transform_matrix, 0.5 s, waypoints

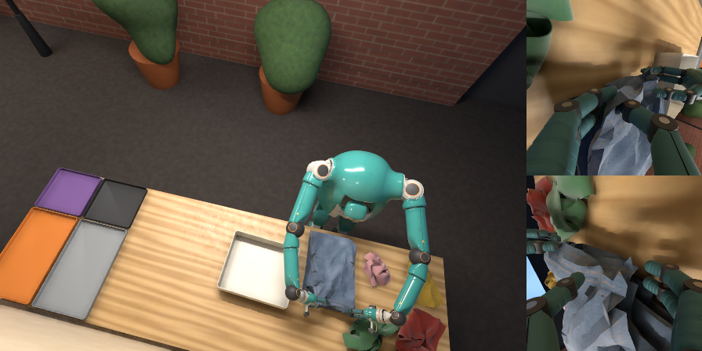R 611 -84 877, -3 71 -70, 15 -69 -71, 72, tips 0 -45 146, 12 45 147, -12 44 147. L 619 64 900, 2 -71 -70, -3 -70 71, 0, tips 0 8 146, 12 -5 146, -12 -8 147. Base. Camera 833 -421 2483, -48 -6 -87, -22 97 5
right matrix: 0.988 0.152 -0.027 0.611 0.126 -0.692 0.711 -0.084 0.089 -0.706 -0.703 0.877; gripper: 0.072; thumb: 0.000 -0.045 0.146; index: 0.012 0.045 0.147; middle: -0.012 0.044 0.147
left matrix: 0.999 -0.026 0.020 0.619 -0.004 -0.704 -0.710 0.064 0.032 0.709 -0.704 0.900; gripper: 0.000; thumb: 0.000 0.008 0.146; index: 0.012 -0.005 0.146; middle: -0.012 -0.008 0.147
base: 0.000 0.000 0.000

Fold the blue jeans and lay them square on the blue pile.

right matrix: 0.986 0.164 -0.027 0.610 0.134 -0.691 0.711 -0.073 0.098 -0.704 -0.703 0.878; gripper: 0.071; thumb: 0.000 -0.043 0.146; index: 0.012 0.042 0.147; middle: -0.012 0.042 0.147
left matrix: 1.000 -0.025 0.019 0.619 -0.004 -0.704 -0.710 0.064 0.031 0.710 -0.704 0.900; thumb: 0.000 -0.021 0.128; index: 0.012 0.015 0.135; middle: -0.012 0.015 0.135
